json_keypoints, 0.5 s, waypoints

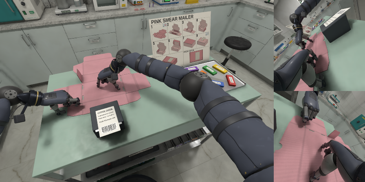R 588 161 882, 1 1 -100, 16 99 1, 72, tips 13 -13 123, 14 104 124, 6 45 65, -10 42 58, -21 41 53. L 450 317 873, 10 -18 -98, -45 87 -21, 30, tips 16 -16 107, 16 -78 107, 6 -44 74, -10 -40 66, -22 -39 60. Base. Head 0 49. Camera 123 -1 1381, 66 0 -75, 0 -100 0
{"right": {"points": [586.7, 160.6, 1002.4, 581.2, 115.8, 882.0, 595.6, 207.0, 882.8], "thumb": [13.4, -13.0, 122.6], "index": [14.0, 103.9, 124.1], "middle": [6.2, 44.6, 64.7], "ring": [-9.9, 41.7, 58.3], "little": [-21.3, 41.3, 52.6]}, "left": {"points": [437.9, 338.8, 990.4, 438.4, 338.9, 867.8, 460.9, 294.9, 878.2], "thumb": [15.7, -15.6, 107.0], "index": [15.8, -78.3, 107.5], "middle": [6.1, -43.7, 74.2], "ring": [-10.0, -40.2, 66.2], "little": [-21.6, -39.3, 60.0]}, "base": [0.0, 0.0, 0.000], "head": [0.002, 0.854]}

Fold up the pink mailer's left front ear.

{"right": {"points": [588.9, 158.3, 984.6, 583.4, 120.4, 864.5, 595.5, 196.8, 864.8], "thumb": [15.4, -7.4, 124.6], "index": [14.9, 101.5, 125.0], "middle": [6.2, 44.0, 69.9], "ring": [-9.9, 40.8, 61.3], "little": [-21.3, 40.0, 55.7]}, "left": {"points": [444.5, 327.6, 993.7, 444.5, 328.2, 871.0, 467.5, 283.6, 881.5], "thumb": [15.8, -15.6, 107.1], "index": [15.5, -78.3, 107.4], "middle": [6.5, -43.9, 75.1], "ring": [-9.4, -40.2, 66.3], "little": [-21.4, -39.3, 60.0]}, "base": [0.1, 0.0, -0.001], "head": [0.003, 0.852]}
